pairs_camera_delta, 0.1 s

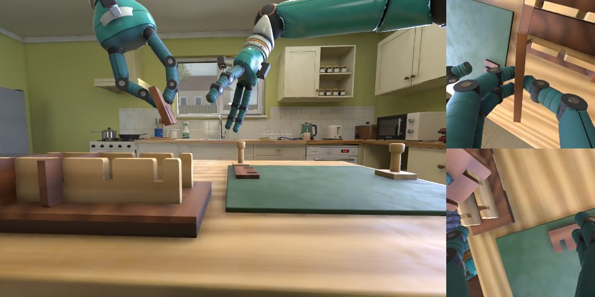R 4 -78 376, -44 89 -9, 30 24 92, 126, tips 0 -75 146, 12 73 147, -12 73 147. L -107 -87 293, 40 89 20, -90 42 -10, 3, tips 0 9 144, 12 -11 146, -12 -11 146. Base. Head -21 4. Camera 109, 0 -100 -8

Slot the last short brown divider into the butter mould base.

R: position x=+14 y=+24 z=+11 rotation rx=-4.5 ry=+17.7 rz=-8.2 grip=-1 thumb thumb_x=+0 thumb_y=+1 thumb_z=+0 index index_x=+0 index_y=+0 index_z=+0 middle middle_x=+0 middle_y=+0 middle_z=+0 | L: position x=-19 y=+12 z=-24 rotation rx=-2.5 ry=+5.1 rz=+12.4 grip=-3 thumb thumb_x=+0 thumb_y=-28 thumb_z=-18 index index_x=+0 index_y=+26 index_z=-14 middle middle_x=+0 middle_y=+26 middle_z=-14
